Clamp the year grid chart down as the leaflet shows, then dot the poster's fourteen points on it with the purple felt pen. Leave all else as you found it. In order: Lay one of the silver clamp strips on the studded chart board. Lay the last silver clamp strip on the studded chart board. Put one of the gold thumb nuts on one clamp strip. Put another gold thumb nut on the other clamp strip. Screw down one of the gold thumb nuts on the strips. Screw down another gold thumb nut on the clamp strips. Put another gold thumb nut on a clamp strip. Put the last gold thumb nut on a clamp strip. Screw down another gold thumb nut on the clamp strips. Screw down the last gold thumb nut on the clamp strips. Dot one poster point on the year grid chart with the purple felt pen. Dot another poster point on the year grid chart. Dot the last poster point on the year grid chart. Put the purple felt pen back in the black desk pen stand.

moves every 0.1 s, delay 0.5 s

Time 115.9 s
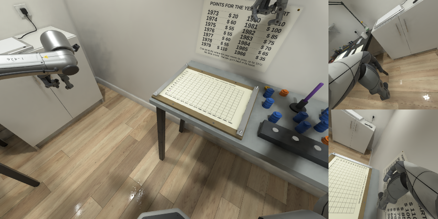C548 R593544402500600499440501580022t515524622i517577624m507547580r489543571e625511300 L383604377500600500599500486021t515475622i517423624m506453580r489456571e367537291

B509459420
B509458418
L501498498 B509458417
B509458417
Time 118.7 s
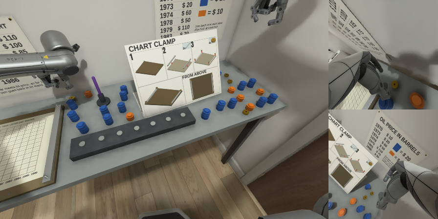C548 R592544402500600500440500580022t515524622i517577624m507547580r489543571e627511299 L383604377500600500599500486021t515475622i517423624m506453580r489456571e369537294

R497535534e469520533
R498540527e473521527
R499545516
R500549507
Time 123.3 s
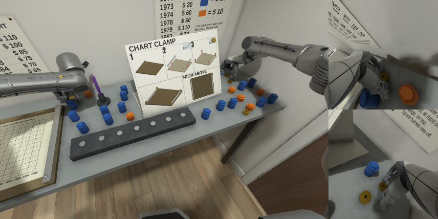C548 R592622429500600501441500581019t516526622i517575624m507547580r489543571e610549325 L385622377500600500599500485019t516474622i517425624m506453580r489456571e370547296

Rt500502500i500497499 Lt500497499i500504498m500500499r500500499
Rt500506498i501493497m500500498r500500497 Lt500492498i501509496m500500497r500500497
Rt501510497i502489495m500500496 Lt501489497i502512495m500500496
Rt501511496i502489495r500500497 Lt501489497r500500497
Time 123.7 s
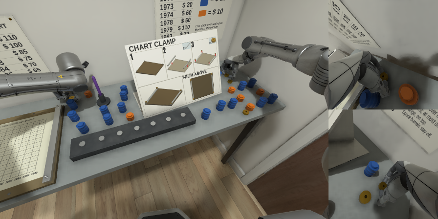C548 R592622429500600501441500581012t516531622i518570624m507547580r489543571e610549325 L385622377500600500599500485011t516470622i518430624m506453580r489456571e370547296

Rt501512497i502489496m500500497r500500497 L500499499t501488497i502511496m500500497r500500497
Rt501511497m500500497r500500497 Lt501488497m500500497r500500497
Rt501511497m500500497r500500497 Lt501489497m500500497r500500497
Rt501511497m500500497r500501497 Lt501489497m500500497r500500497
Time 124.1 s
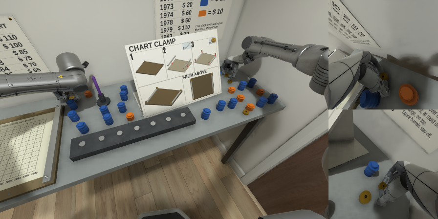C548 R592622429500600500441500581010t517532622i518569623m507547579r489543570e610549325 L385622377500600500599500485010t517469622i518432623m507453578r489456569e370547296

R499495499t501511497m500500497r500501497 L500496499t501489497m500500497r500499497
R499488499t501511497m500500497r500501497 L500489499t501489497m500500497r500499497
R499476498t501511497m500500497r500501497 L500478499t501489497m500500497e501487500
R499464498t501511497m500501497e499482500 L500466499t501489497m500499497r500499498
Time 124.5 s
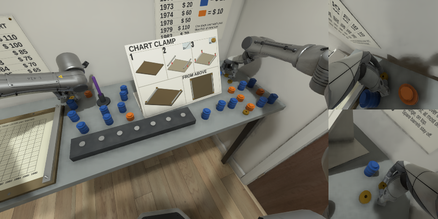C548 R592622429500600500441500581009t517532622i518568623m507547574r489543566e610549325 L385622377500600500599500485009t517468622i518432624m507453574r490456566e370547296

R501456493t501511497r500501498 L496461496500503500500t501489497
R504452484t501511497m500501499r500502499 L489465493500508500500t501489497m500499499r499499499
R509458473t501511497 L483479488499513500500t501489497m500499499r499499499
R512461466t501511497 L480489487500515500500t501489497
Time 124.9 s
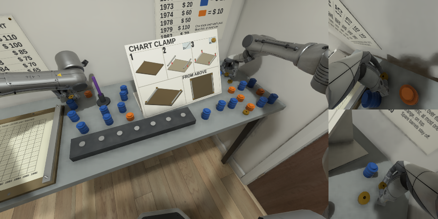C548 R592619429500600500441500581009t517533622i518568623m507547570r489545562e611548324 L385619377500600500599500485009t517468622i518432624m507453571r489455562e370546295

R514466462t501511497 L478496486500517500500t500489497
R514468462t501511497e523478470 L478499486500517499500t500489497
R511473468t501511497 L477500486500517499500t500489497
R507480477t501511497 L477499486501517500500t500489497
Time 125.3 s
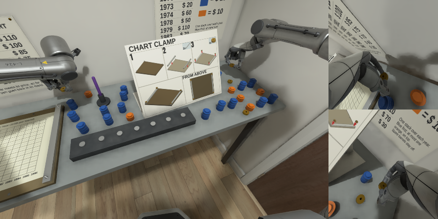C548 R593602425501600501441500581009t517533622i518568624m507548568r489546560e616538320 L382605375500600500597500477009t517468622i518432624m507452568r489454561e367538292

R504489487t501511497 L478499487501517500500t500489497
Rt501511497 L478499487500517500500t500489497
Rt501511497 L478500487500517499500t500489497
R500499499t501511497 L479499487500517499500t500489497
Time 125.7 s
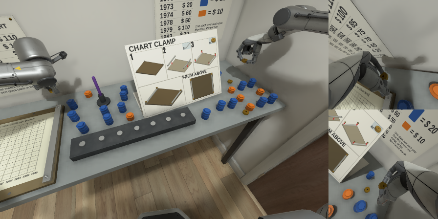C548 R599588410501600501441499581009t517533622i518568624m507548568r489547560e628527306 L373604370500600500589500454010t517468622i518432624m507451567r489454560e359535280

Rt501511497 L482498488501514500500t500489496
Rt501511497 L487499491501509500500t500489496
Rt501511497 L493499495501505499500t500489497
Rt501511497 Lt500489497
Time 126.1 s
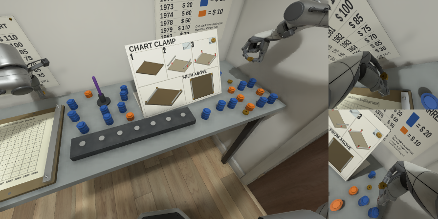C548 R600584406501600501441500581009t517533622i518568624m507548568r489547560e632524300 L364604365499600500574500433010t517468622i518432624m507451567r489454560e353533266

Rt501511497 Lt500489497
Rt501511497 L500499499500500500500t500489497
Rt501511497 Lt500489497
Rt501511497 Lt500489497
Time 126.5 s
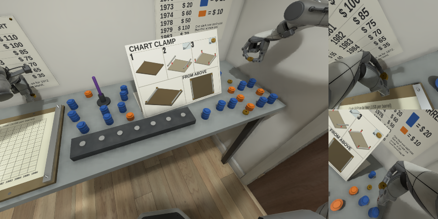C548 R600584406500600501441500581009t517533622i518568624m507548568r489547560e632524300 L357604361500600500561500421010t517468621i518432624m507451567r489454560e350532256

Rt501511497 Lt500489497 B497501501
Rt501511497 Lt500489497 B490504505
Rt501511497 Lt500489497 B479509511
Rt501511497 Lt500489497 B468513517
Rt501511497 Lt500489497 B459517521
Rt501511497 Lt500489497 B450520526
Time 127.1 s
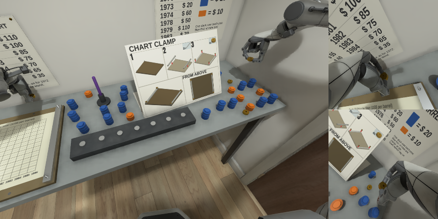C548 R600584406501600501441500581009t517533622i518568624m507548568r489547560e632524300 L357604361500600500560500420010t517468622i518432624m507451567r489454560e349531255

Rt501511497 Lt500489497 B444522529
Rt501511497 Lt500489497 B440523532
Rt501511497 Lt500489497 B439524532
Rt501511497 Lt500489497 B438524532
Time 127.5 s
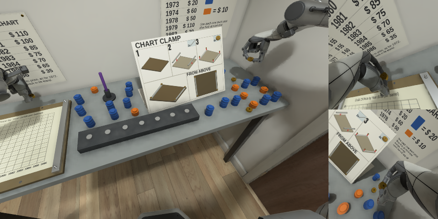C548 R600585405500600500441500581009t517533622i518568624m507548568r489547560e632524298 L357604360500600500560500420010t517468622i518432624m507451567r488454560e349531253

Rt501511497 Lt500489497 B441523531
Rt501511497 Lt500489497 B446521529
Rt501511497 Lt500489497 B454518525
Rt501511497 Lt500489497 B462515520
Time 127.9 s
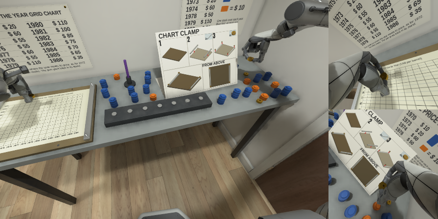C548 R600584405500600501441500581009t517533622i518568624m507548568r489547560e632524300 L357604361500600500560500420010t517468622i518432624m507451567r489454560e349531255

Rt501511497 Lt500489497 B472511515
Rt501511497 Lt500489497 B483507509
Rt501511497 Lt500489497
Rt501511497 Lt500489497
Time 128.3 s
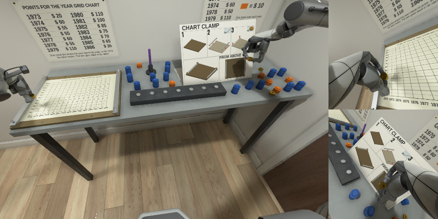C548 R600584406501600501441500581009t517533622i518568624m507548568r489547560e632524301 L357604361500600501560500420010t517468622i518432624m507451567r488454560e350532256

Rt501511497 Lt500489496
Rt501511497 Lt500489496
Rt501511497 Lt500489497
Rt501511497 Lt500489497
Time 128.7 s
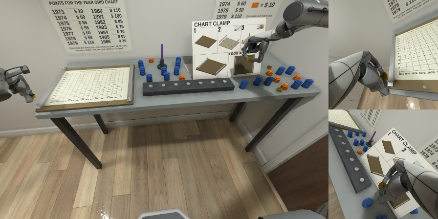C548 R600584406501600501441500581009t517533622i518568624m507548568r489547560e632524302 L357604362501600501560500420010t517468622i518432624m507451567r489454560e350532257

Rt501511497 Lt500489497
Lt500489497
Lt500489497
Lt500489497
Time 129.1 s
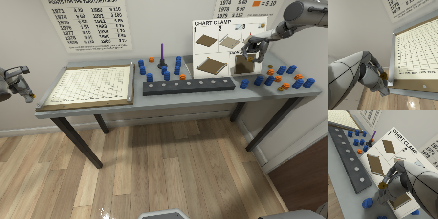C548 R600584406501600500441500581009t517533622i518568624m507548568r489547560e632524300 L357604361500600500560500420010t517468621i518432624m507451567r489454560e349531255

Lt500489497
R494499498 Lt500489497
R486500496500499500500 Lt500489497
R473500493500498500500 Lt500489497
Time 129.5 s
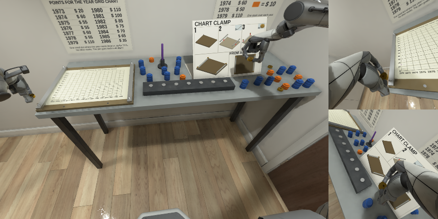C548 R600584406501600501441500581009t517533622i518568624m507548568r489547560e632524300 L357604361500600500560500420010t517468622i518432624m507451567r489454560e349532255

R460500490500498500500 Lt500489497
R451500488500498500500 Lt500489497
R448501488500497500500e491494509 Lt500489497
R448502488500497501500 Lt500489497
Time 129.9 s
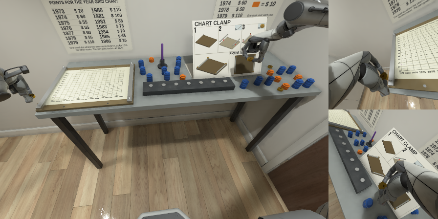C548 R599584405501600501441500581009t517533622i518568624m507548568r489547560e632524300 L357604361500600500560500420010t517468622i518432624m507451567r489454560e349531255

R447501487500497501500 Lt500489497
R448501487500497501500 Lt500489497
R448501488500497501500 Lt499489497
R448502488500497500500e482496518 Lt499489497
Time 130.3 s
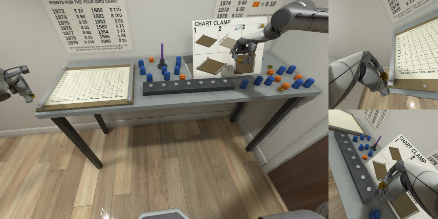C548 R584585402501600500439500579009t517533622i518568624m507548568r489547560e631523301 L357604361500600500560500420010t517468622i518432624m507451567r488454560e349532255

R448502487500496500500 Lt499489497
R448501487 Lt499489497
R448501488500497501500 Lt499489496
R448501488500497501500 Lt499489496
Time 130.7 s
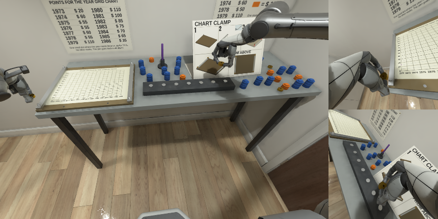C548 R562586397501600500435500576009t517533622i518568624m507548568r489547560e627521305 L357604361500600500560500420010t517468622i518432624m507451567r488454560e349532255

R449501487501497501500e473501522 Lt499489497
R449501487501497501500e471500521 Lt499489497
R448501487500497501500 Lt499489497
R449502488500497500500 Lt499489497
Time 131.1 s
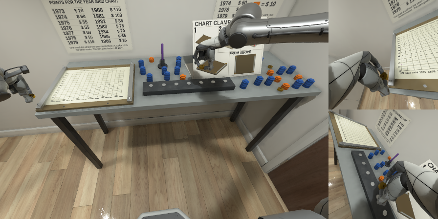C548 R539587392501600500432501574009t517533622i518568624m507548568r489547560e620520313 L357604361500600500560500420010t517468622i518432624m507451567r489454560e350531255

R449501488500497500500 Lt499489497
R449501488500497501500e463503519 Lt499489497
R449501488501497501500e460502518 Lt499489497
R449501487501497501500 Lt499489497
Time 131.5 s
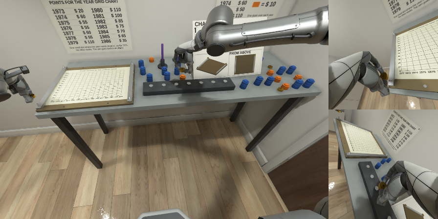C548 R520587388500600500429500571009t517533622i518568624m507548568r489547560e609520321 L357604361500600500560500420010t517468622i518432624m507451567r489454560e350532255

R449501487500497501500 Lt499489497
R450503488500497500500 Lt499489497
R450505488501497500500e455506511 Lt499489497
R458515489501497501500 Lt499489497
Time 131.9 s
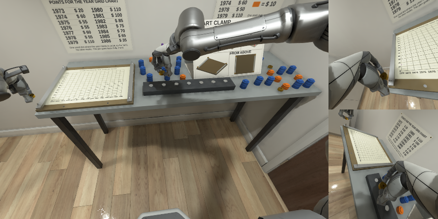C548 R494588382500600500426500567009t517533622i518568624m507548568r489547560e594521330 L357604361500600500560500420010t517468622i518432624m507451567r488454560e350531255

R471528492 Lt499489496
R486532496500499501500 Lt499489496
R497526499 Lt499489497
R502515499 Lt499489497
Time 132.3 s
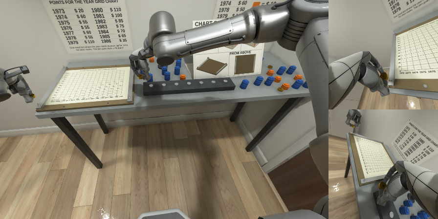C548 R472590377501600500423501564009t517533622i518568624m507548568r489547560e577523336 L357604361500600500560500420010t517468622i518432624m507451567r489454560e350531255

Lt499489497
Lt499489497
R501499499 Lt499489497
Lt499489497
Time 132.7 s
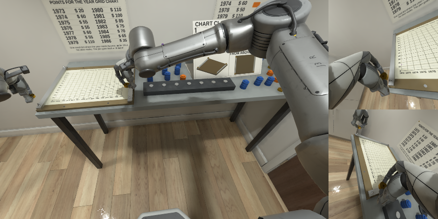C548 R459600374501600500421501562009t517533622i518568624m507548568r489547560e565531340 L357604361500600500560500420010t517468621i518432624m507451567r489454560e350531255

Lt499489497
Lt499489497
Lt499489497
Lt499489497
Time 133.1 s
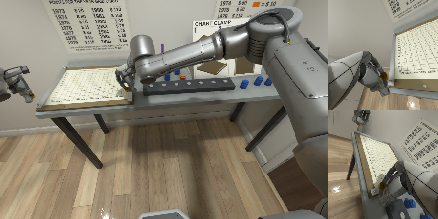C548 R459604374500600500421500562009t517533622i518568624m507548568r489547560e565534340 L357604361500600500560500420010t517468622i518432624m507451567r489454560e350531255

Lt499489497
Lt499489496
Lt499489496
Lt499489497
Lt499489497
Lt499489497
R502499500 Lt499489497
Lt499489497
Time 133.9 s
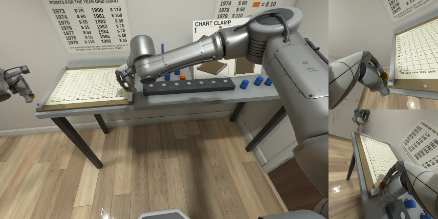C548 R459604374500600500421500562009t517533622i518568624m507548568r489547560e565534340 L357604361500600500560500420010t517468622i518432624m507451567r489454560e350531255

Lt499489497
Lt499489497
Lt499489497
R501500499 L501500499t499489497
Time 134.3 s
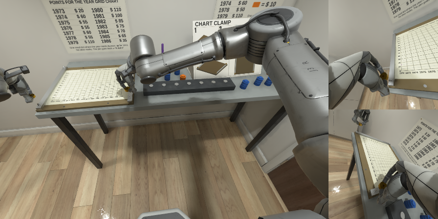C548 R459604374500600500421500562009t517533622i518568624m507548568r489547560e565534340 L357604361500600500560500420010t517468622i518432624m507451567r489454560e350531255

R501505498 L501504499t499489497
R501511498 L501509499t499489497
R501517498e498510501 L500515500t499489496
R501519498 L499517500t499489496
R501514499 L499513499t499489497
R500508500 L500507499t498489497
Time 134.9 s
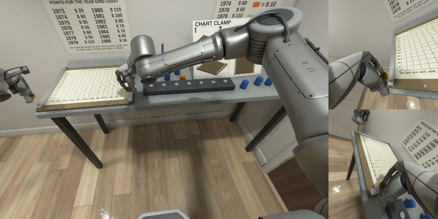C548 R459604374500600500421500562009t517533622i518568624m507548568r489547560e565534340 L357605361500600500560500420010t517468622i518432624m507451567r489454560e350532255

R500504500500500501500 L500503499t498489497
R500502500 L500501499t498489497
R501500500 L500500500t498489497
R502500500 L500500500t498489497
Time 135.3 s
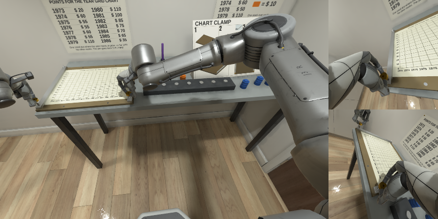C548 R459611374500600500421500562009t517533622i518568624m507548568r489547560e564538340 L357611361500600500560500420010t517468621i518432624m507451567r489454560e350534256

R501501500 L500501500t498489497
L500501499t498489497
R501501499 L501500499t498489497
R501501499 L502500499t498489496
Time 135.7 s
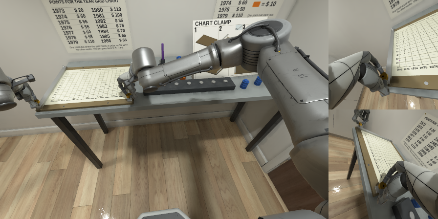C548 R458613374499600500421500562009t517533622i518568624m507548568r489547560e564540341 L356613361500600500560500420010t517468622i518432624m507451567r489454560e350535256

Lt498489496
Lt498489496
Lt498489497
Lt498489497
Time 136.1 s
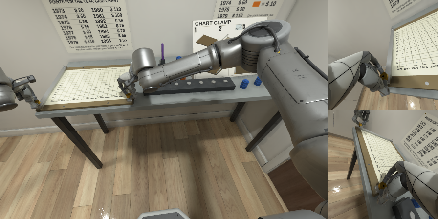C548 R458614375499600500421500562009t517532622i518568623m507548568r489547560e564541341 L356614361500600500560500420010t517468622i518432624m507451567r488454560e350536257

Lt498489497
L501498499t498489497
Lt498489497
Lt498489497
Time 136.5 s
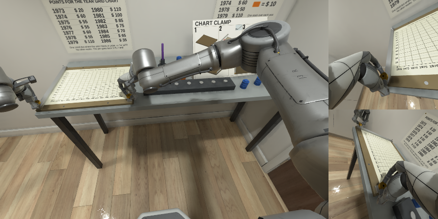C548 R458614375499600500421500562009t517533622i518568624m507548568r489547560e564541341 L356614361500600500560500420010t517468621i518432624m507451567r488454560e350536257

L501498499t498489497
Lt498489497
Lt498489497
Rt502512496i502489495 Lt498488497i502512495
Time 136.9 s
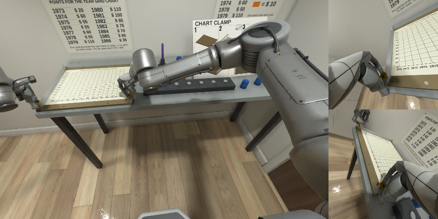C548 R458614375499600500421500562009t517532622i518568623m507548568r489547560e564541341 L356614361500600500560500420010t517468622i518432624m507451567r489454560e350536257

R501501499t502520492i503481490m500500501r500499501 L501500499t500480493i504520490m500500501r500500501
R501503499t503524490i505477487 L501502499t500476490i504524487
Rt501511497i502489496m500501500 Lt500489496i501511495
Rt500499501i500500501m500500499r500501499 Lt500501501i497500500m500500499r500500499
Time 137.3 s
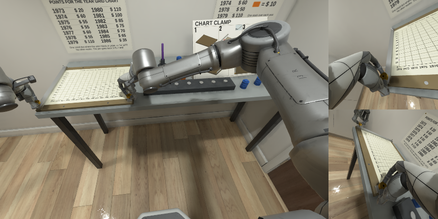C548 R458614375499600500421500562009t517533622i518568624m507548568r489547560e564541341 L356614361500600500560500420010t517468622i518432624m507451567r488454560e350536257

Ri500501501 L502499499t500502501i498499500m500500499r500500499
Rt500499500i500502500 Li499499500
Lt500501499i499499499
Rt500499499i500502499 Lt500502499i499498499
